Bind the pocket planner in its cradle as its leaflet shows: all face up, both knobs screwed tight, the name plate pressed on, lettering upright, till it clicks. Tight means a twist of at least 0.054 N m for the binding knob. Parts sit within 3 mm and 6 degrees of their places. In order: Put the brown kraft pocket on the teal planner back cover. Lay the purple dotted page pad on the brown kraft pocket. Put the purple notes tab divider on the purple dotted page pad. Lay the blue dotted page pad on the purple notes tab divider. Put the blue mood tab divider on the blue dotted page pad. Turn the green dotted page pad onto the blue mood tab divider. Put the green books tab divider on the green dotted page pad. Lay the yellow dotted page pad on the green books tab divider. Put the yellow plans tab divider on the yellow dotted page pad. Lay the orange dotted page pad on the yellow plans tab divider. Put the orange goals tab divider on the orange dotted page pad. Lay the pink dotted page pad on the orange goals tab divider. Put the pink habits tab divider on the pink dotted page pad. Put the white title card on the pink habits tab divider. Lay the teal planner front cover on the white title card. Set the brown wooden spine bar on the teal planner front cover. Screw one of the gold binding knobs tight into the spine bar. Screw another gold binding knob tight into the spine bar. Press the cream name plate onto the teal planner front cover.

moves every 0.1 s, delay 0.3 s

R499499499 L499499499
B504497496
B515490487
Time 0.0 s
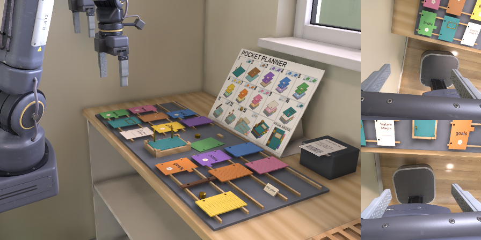C521 R448577528500600500560500420110e429493457 L409558614500600500560500420110e341495575

B528480475
B539473466
B542470463
B539472465
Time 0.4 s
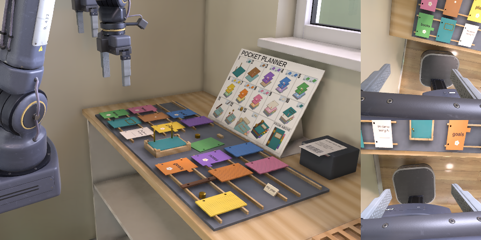C521 R453577526500600500559500419110e431493456 L415558614501600500559500419110e345495575

R497499500 B532477472
B518487484
hold
hold
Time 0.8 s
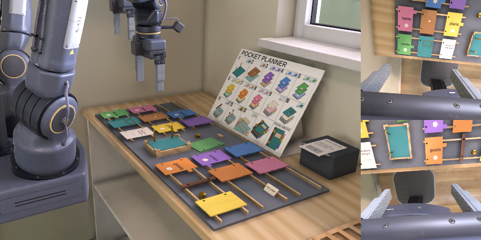C521 R475577518500600500551500414110e447493449 L446558608500600500551500414110e374495577

hold
hold
hold
hold
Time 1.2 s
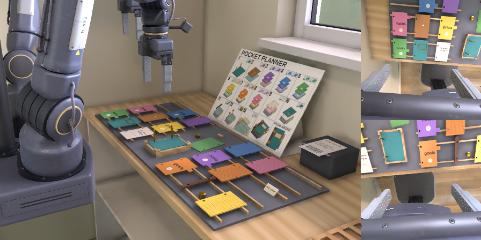C521 R480577515500600500549500413110e451493446 L453558606500600500549500413110e381495576

hold
R505504498500500500473 L500505500500500500473
R512509497 L503513501
R524518496 L506526503
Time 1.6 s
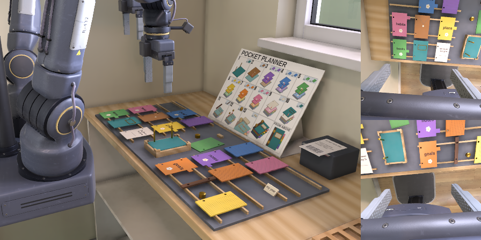C521 R481577515500600500549500413110e451493447 L454558606500600500549500413110e381495576

R534526494 L508537504
R542532492 L509546506
R544533492 L510549506
R545534492 L511552506
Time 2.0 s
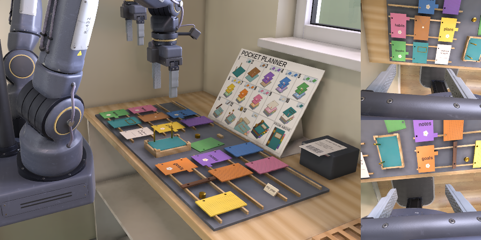C521 R486581514500600500549500413088e454493449 L455563607500600500549500413089e383495577

R545535492 L511551506
R545534492 L511550506
R545534491 L510551506
R543532492 L511552506
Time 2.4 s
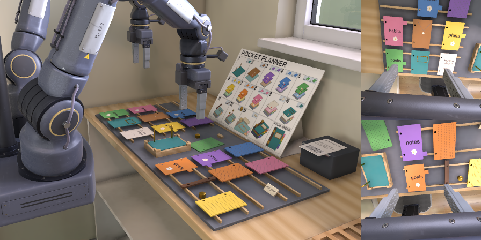C521 R506597511499600500549500413083e464497456 L460587610499600500549500413083e392498582

R539530493 L511551507
R528521495 L510547506
R517513497500499499500 L508541505500499499500
R507505499 L506530503
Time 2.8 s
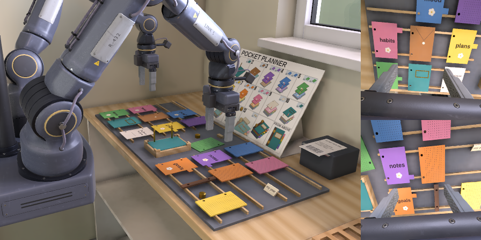C521 R525611508499600500549500413083e477506463 L465609613499600500549500413083e403505588

R502501499 L504518502
L501508501
hold
hold
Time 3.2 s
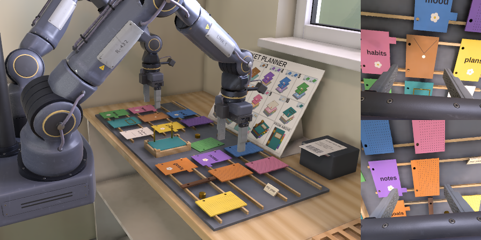C521 R531617507500600500550500413083e484511465 L469624615500600499549499413083e413513593

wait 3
R499499499 L500498499
hold
hold
R499499499
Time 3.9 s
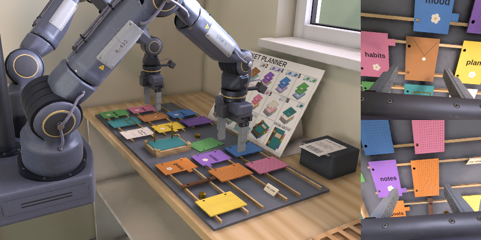C521 R532616507500600500549500413083e484511465 L469625615500600500549500413083e414514593

hold
L499500500
L499505500
L499512500
L499519500
L500521500
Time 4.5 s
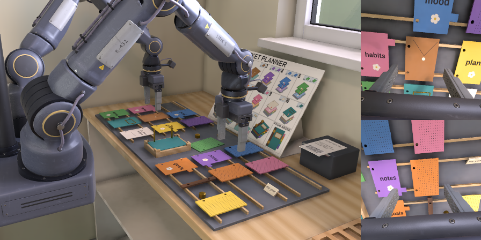C521 R531616507500600500549500413083e483511465 L469625615500600500549500413083e414514593

L500518499
L499514499
L499508499
hold
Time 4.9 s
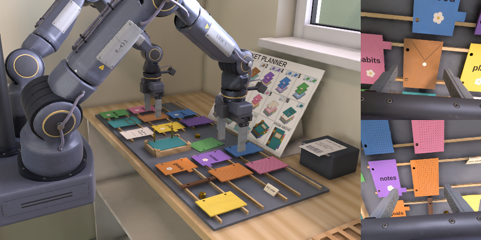C521 R531616507500600500549500413083e483511465 L469633615500600499549500413083e417518595

hold
L499499500500500501478
hold
hold
hold
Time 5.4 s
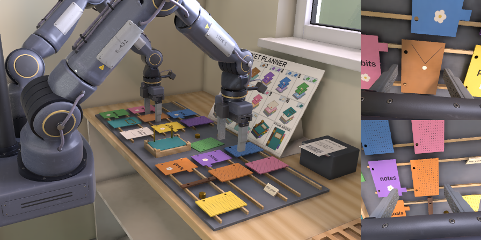C521 R531616507500600500549500413083e483511465 L469636615500600500549500413083e419520596

hold
hold
hold
hold
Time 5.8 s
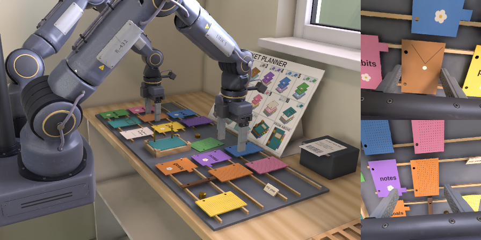C521 R531616507500600500549500413083e483511465 L469636615499600499549500413069e419520595

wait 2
L500498499
L500492499
L500483499
L501470495
L502460487
L505461473
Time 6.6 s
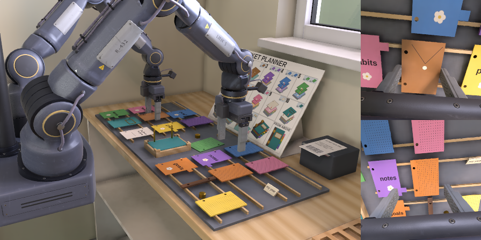C521 R532616507500600500549500413083e483511465 L469634615499600499549500413069e419520595

L509470460500500500500
L512483450
L512493446
L513498443
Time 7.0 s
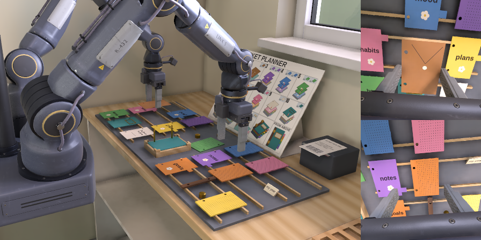C521 R531616507500600500549500413083e483511465 L470622610499600500549500413069e414512590

L513499443
L513499443
L513499443
L513499442
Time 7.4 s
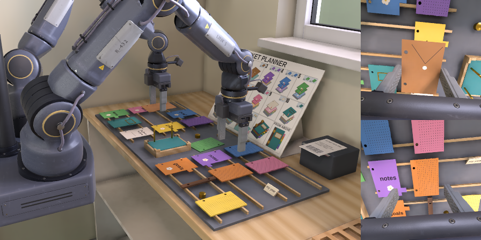C521 R531616507500600500549500413083e483511465 L476617588499600500549500413069e417507581

L513500444
L512500451
L509502460
L505506475
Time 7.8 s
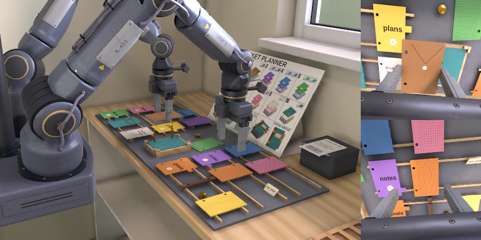C521 R532616507500600500549500413083e483511465 L481617565499600500549500413069e423506570

L502510488e509507497
L500507497e506505502
hold
hold
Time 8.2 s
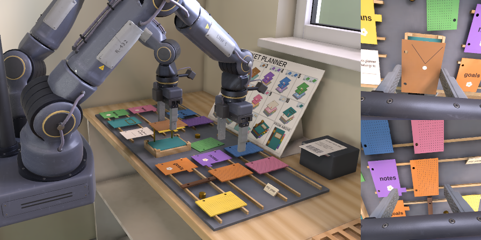C521 R532616506500600500549500413083e483511465 L486619548499600500549500413069e428508562

hold
L499500500
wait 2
L499500500
hold
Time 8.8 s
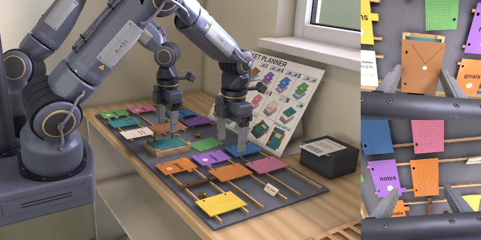C521 R532616506500600500549500413083e484511465 L486620547499600500549500413069e430509562

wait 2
L498500500
L496500499
L495501498
L497502499
L498504500
L499504500
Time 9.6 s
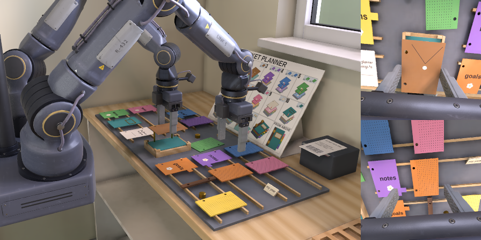C521 R532616506500600500549500413083e484511465 L485621547499600500549500413069e430509562

L499505500
L499505500
L499505500
L499505500
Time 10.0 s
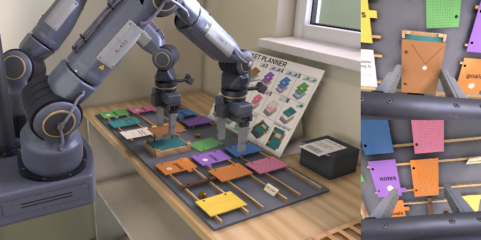C521 R532616506500600500549500413083e484511465 L485622547499600500549500413069e430509562

L499505500
L499506500
L499506500
L499505500
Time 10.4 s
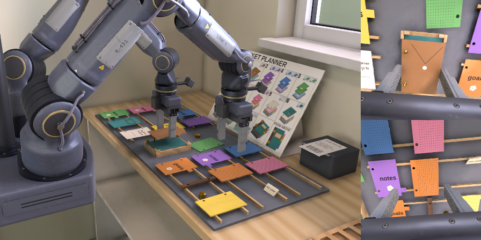C521 R532616506500600500549500413083e484511465 L485625547499600500549500413069e432510562

L499505500
L499505500
L498505500
L499505500
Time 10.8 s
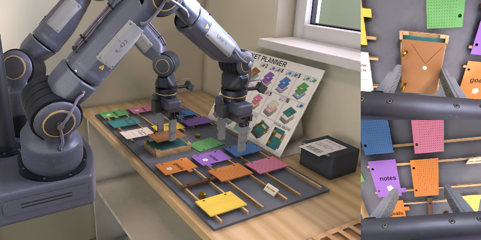C521 R532616506500600500549500413083e484511465 L485627547499600500549500413069e433511561

L499506500
L499506500
L499505501500500499514
L499504501500500499510
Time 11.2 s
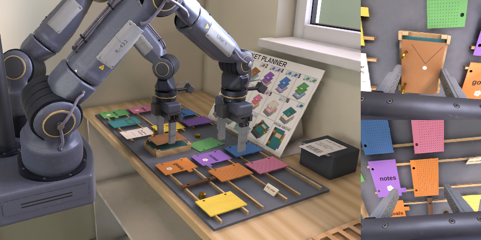C521 R532616506500600500549500413083e484511465 L485630547499600500549500413069e434513561

L499503500
hold
L499500500
hold
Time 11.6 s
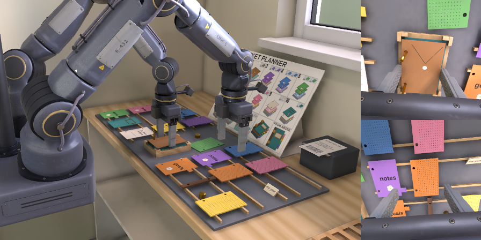C521 R532616506500600500549500413083e484511465 L485632547500600500549500413069e436514561

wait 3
L499493500
L499485500
L499473500
L500465502500500500504
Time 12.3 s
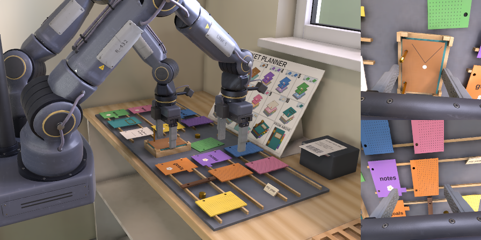C521 R532616506500600500549500413083e484511465 L485633547500600500549500413079e436514561

L504467510
L508476520
L514488534500500501500
L518496544
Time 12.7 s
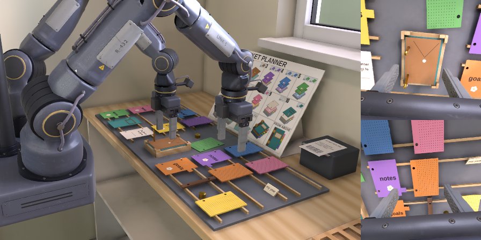C521 R532616506500600500549500413083e484511465 L485623547500600500549500413079e430509562

L520501549
L521502550
L521505550
L521508550
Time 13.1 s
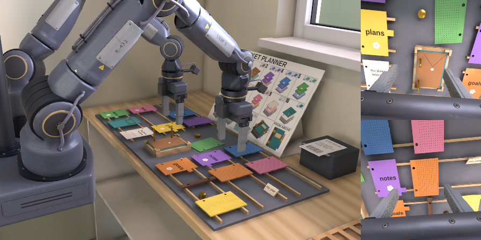C521 R532616506500600500549500413083e484511465 L490617560499600499549500413083e429510568

L521511549
L521513548
L519514544
L516512538
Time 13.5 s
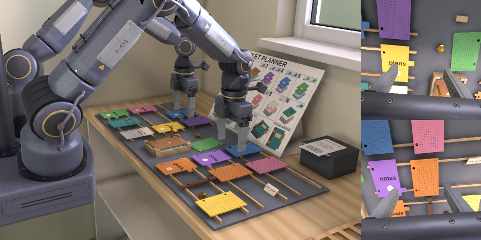C521 R532616507500600500549500413083e483511465 L500619580499600499549500413083e434518576

L511509528
L507505518
L503502509
hold
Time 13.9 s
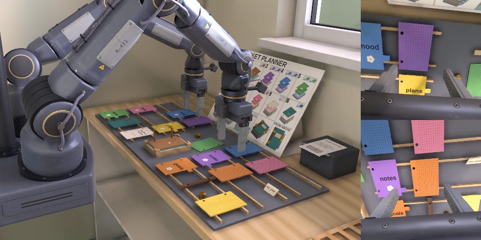C521 R532616507500600500549500413083e483511465 L508625599499600499549500413083e440531583

hold
hold
hold
hold
hold
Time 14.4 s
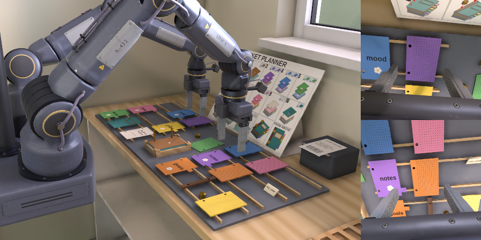C521 R531616507500600500549500413083e483511465 L510626604499600500549500413083e441535585

L500498499
hold
L499499499
hold
L499500500
L500505500
L500511500
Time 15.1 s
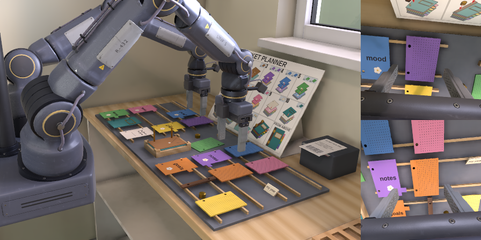C521 R532616507500600500549500413083e483511465 L510626604499600500549500413083e441535585

L500517500
L500519500
L500518500
L499514500
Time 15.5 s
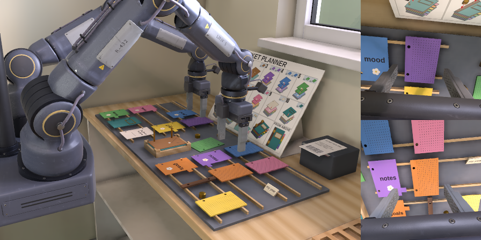C521 R531616507500600500549500413083e483511465 L510627604499600500549500413083e442536585

L499507500
hold
hold
L499498500500500499478
